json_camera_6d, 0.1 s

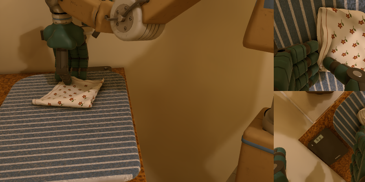R -90 -275 1066, 2 89 46, -62 37 -69, 156, tips 0 -96 181, 43 93 184, 14 93 184, -14 93 184, -43 93 184. L -225 -52 981, 1 90 44, -7 44 -90, 8, tips 0 22 180, 43 -12 183, 14 -12 183, -14 -12 183, -43 -12 183. Camera 515, -1 -89 -46
{"right": {"position": [-0.090, -0.275, 1.066], "rotation": [0.782, 0.277, -0.558, -0.623, 0.371, -0.688], "gripper": 0.156, "thumb": [0.000, -0.096, 0.181], "index": [0.043, 0.093, 0.184], "middle": [0.014, 0.093, 0.184], "ring": [-0.014, 0.093, 0.184], "little": [-0.043, 0.093, 0.184]}, "left": {"position": [-0.225, -0.052, 0.981], "rotation": [0.998, 0.021, -0.067, -0.070, 0.439, -0.896], "gripper": 0.008, "thumb": [0.000, 0.022, 0.180], "index": [0.043, -0.012, 0.183], "middle": [0.014, -0.012, 0.183], "ring": [-0.014, -0.012, 0.183], "little": [-0.043, -0.012, 0.183]}}

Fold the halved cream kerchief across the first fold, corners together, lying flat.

{"right": {"position": [-0.090, -0.275, 1.065], "rotation": [0.782, 0.277, -0.558, -0.623, 0.372, -0.688], "gripper": 0.156, "thumb": [0.000, -0.096, 0.181], "index": [0.043, 0.093, 0.184], "middle": [0.014, 0.093, 0.184], "ring": [-0.014, 0.093, 0.184], "little": [-0.043, 0.093, 0.184]}, "left": {"position": [-0.225, -0.046, 0.980], "rotation": [0.997, 0.017, -0.070, -0.070, 0.446, -0.892], "gripper": 0.001, "thumb": [0.000, 0.019, 0.181], "index": [0.043, -0.007, 0.183], "middle": [0.014, -0.007, 0.183], "ring": [-0.014, -0.007, 0.183], "little": [-0.043, -0.007, 0.183]}}
